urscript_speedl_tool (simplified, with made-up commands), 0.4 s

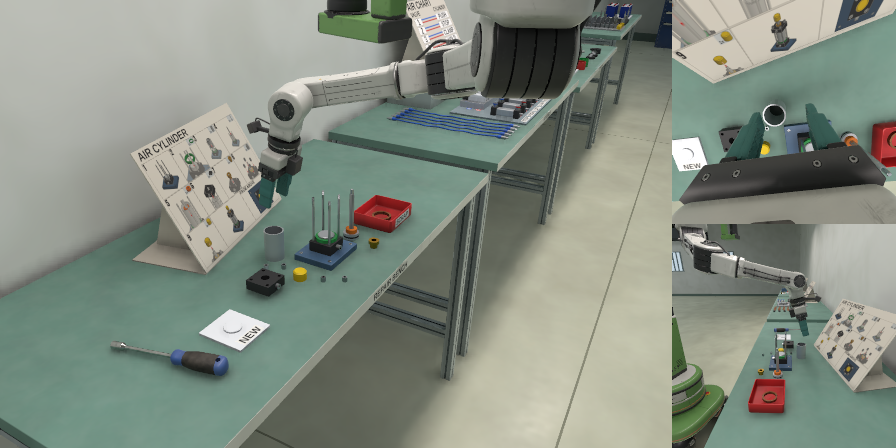R -136 538 1208, -20 97 14, 46 -3 89, 59. Base. Camera 684, 0 45 89, 100 -1 0

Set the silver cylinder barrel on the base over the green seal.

speedl(in_tool([-0.036, -0.043, 0.080, 0.05, -0.50, 0.15]), a=5)
rq_move(94)
set_base([0.000, 0.000, 0.000])
